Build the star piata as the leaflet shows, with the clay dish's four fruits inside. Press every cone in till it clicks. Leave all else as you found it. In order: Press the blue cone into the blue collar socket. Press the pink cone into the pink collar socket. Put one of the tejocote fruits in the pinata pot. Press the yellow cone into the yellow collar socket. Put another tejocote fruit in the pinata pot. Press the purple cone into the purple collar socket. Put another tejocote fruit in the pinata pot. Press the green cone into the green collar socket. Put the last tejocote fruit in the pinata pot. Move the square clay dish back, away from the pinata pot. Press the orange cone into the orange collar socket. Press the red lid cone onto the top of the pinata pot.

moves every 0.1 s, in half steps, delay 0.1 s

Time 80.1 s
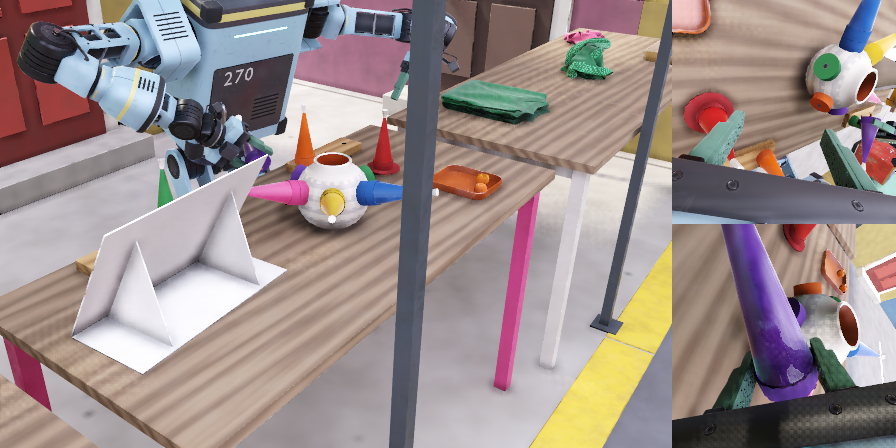C527 R460659642569562538566425501056e358584605 L547640698457581460442441444084e560610795

R515524544488464503500
R515524544488464501500
R514524542488464501500
R512526541488464501500
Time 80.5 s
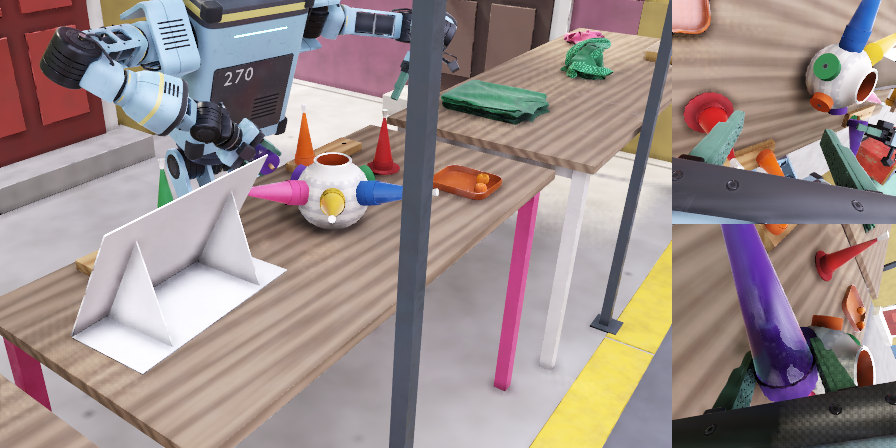C527 R463665652556566549564427525056e372586600 L547640698457581460442441444084e560610795

R512524541489464499500
R513524539489466499500
R511522534491470500500
R507518527493474501500
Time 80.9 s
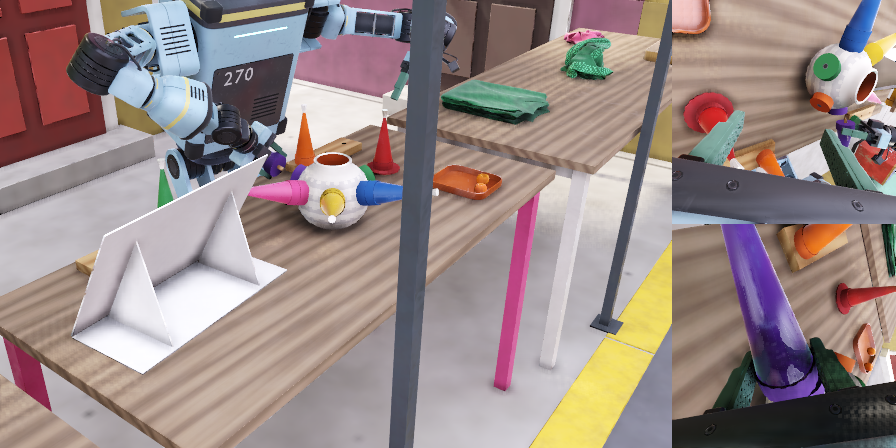C527 R466670660543571556554430546056e386589598 L547640698457581460442441444084e560610795

R505510518496482500500
R502506510498490499500
hold
hold
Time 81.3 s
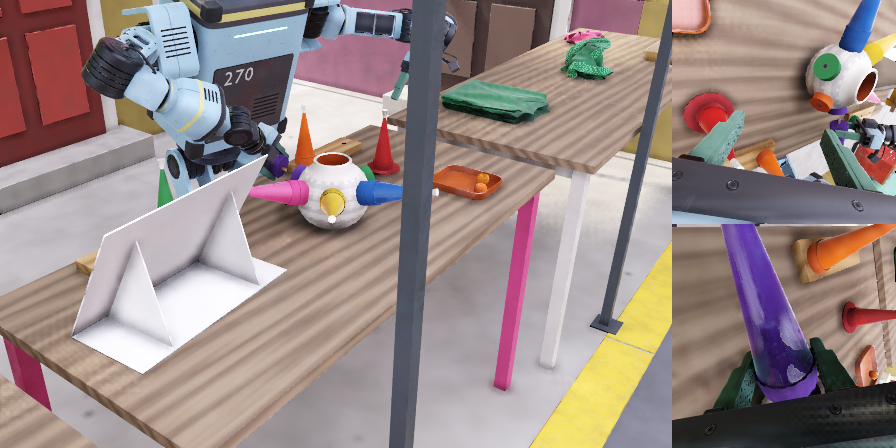C527 R466671663538572559550431552056e390590597 L547640698457581459442441444084e560610795

hold
R507502499 L510506498501500498500
R515506496 L521516497504498495500
R523508493499500502500 L542530495508496488500
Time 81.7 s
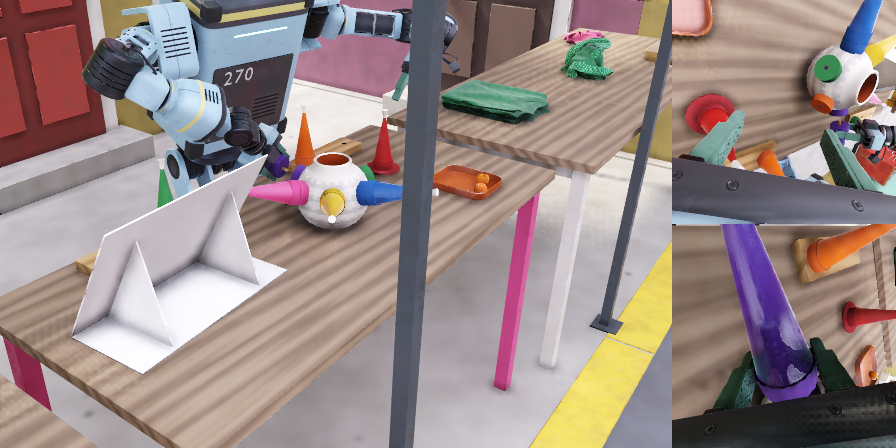C527 R468672662538572559550431552056e391591597 L549642697458582460441442443084e560611794

R527508490 L561540493510494483500
R525508489 L576550488512492479500
R520506489 L585556488513490475466
R516504490 L587558487514490474500
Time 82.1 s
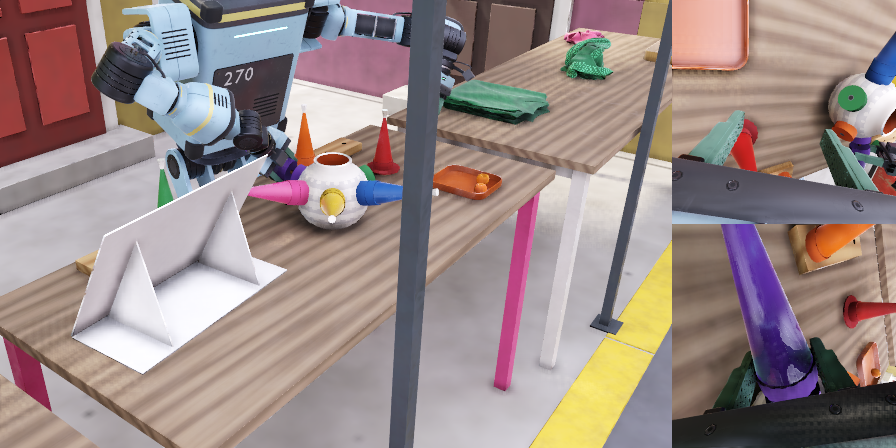C527 R473673660537572558551431552056e395592597 L562650696470589465438454436084e561612791

R515504491 L589558488514490474500
R518504490 L591558489515490472500
R518504490 L593558490515490472500
R515504491499500497500 L591556489514490474500
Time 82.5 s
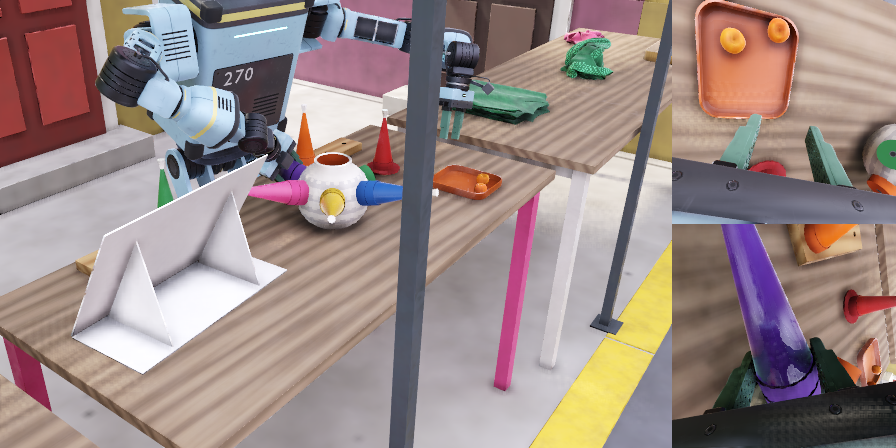C527 R476674658537572559551432552056e397594597 L584664693493597475436477427050e563616780

R511504494 L588554490514490474500
R506502496 L584552490514490474500
L571544493513492477500
L551530495507496484500
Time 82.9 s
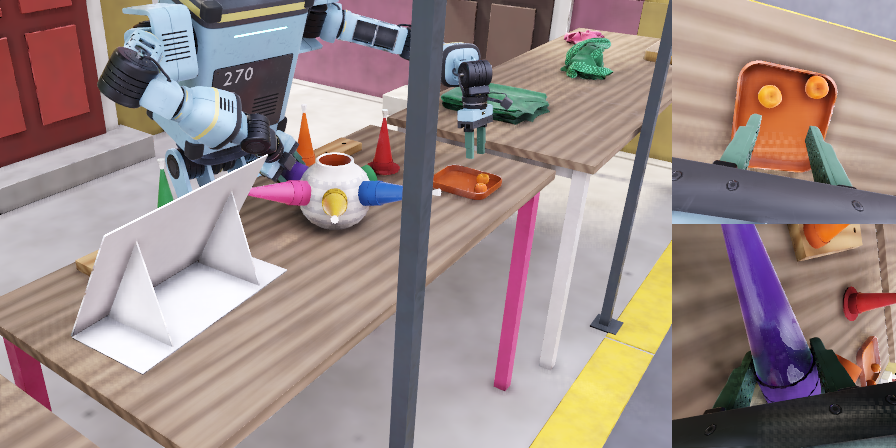C527 R477675658538572558550431553056e397595597 L601675691511598486439495421050e563619769

R503502499 L531518494505498489500
L515508496
hold
L502500501
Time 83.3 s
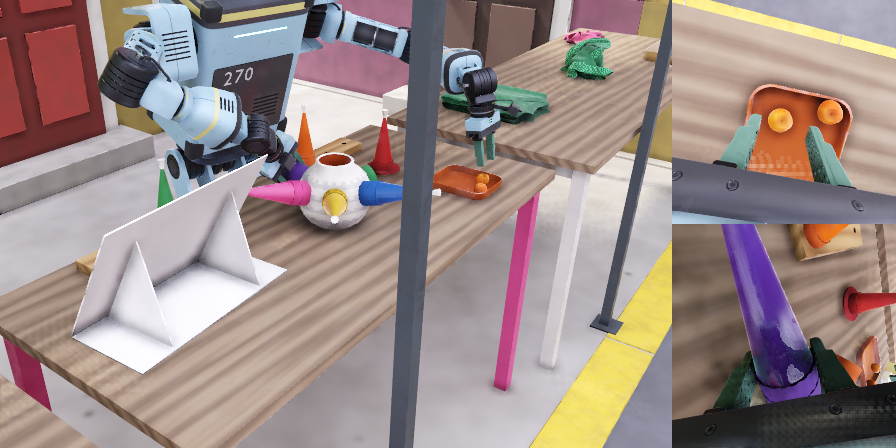C527 R477675658538572558550431553056e397595597 L605677691516598488439500420050e563620767

hold
R503502499500500500524 L500502500500498500492
L497512501
R500502500 L496522505
L494538508
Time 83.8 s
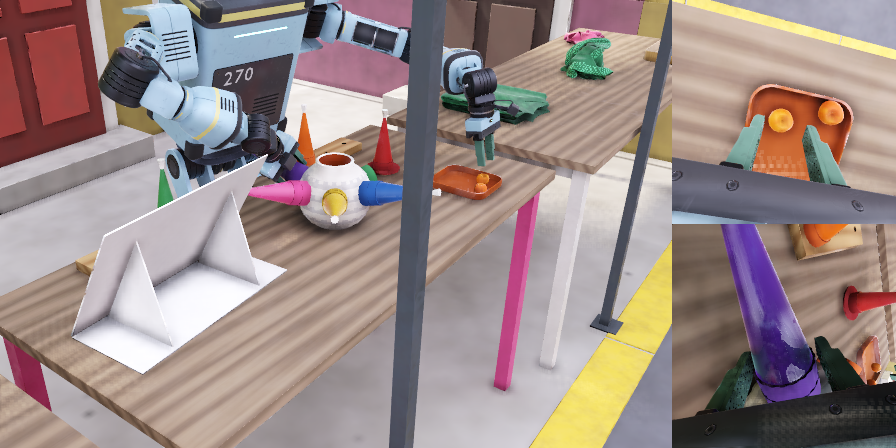C527 R478675658538572558550432553073e398595597 L605678691516598488440500420042e563620767

R496498500 L492548507e495512506
R494492495 L497554503e495514498
R488482488 L503548499
R478466477 L501536498
